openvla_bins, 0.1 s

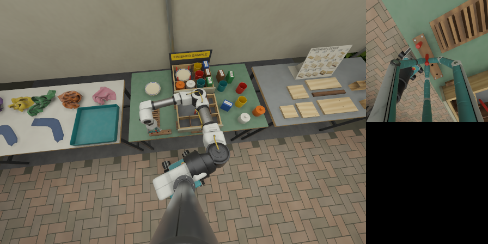R -229 72 1038, 0 36 93, 76 -60 23, 8, tips 0 -11 199, 9 5 199, -9 5 199. Base. Camera 1081, 0 -36 -93

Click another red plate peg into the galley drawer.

128 126 122 128 128 128 0 128 128 128 127 127 127 129 128 127 128 128 128
